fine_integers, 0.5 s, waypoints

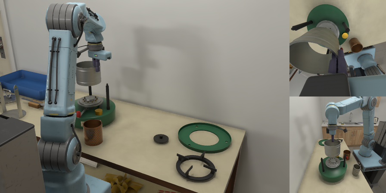R 496 165 268, 0 -1 -100, -14 -99 0, 1. Camera -472 -569 668, 81 41 -41, 46 -89 1
49587,16546,26778,31284,-2249,26,130

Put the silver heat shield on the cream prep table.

45065,10832,29520,31366,-2246,59,0
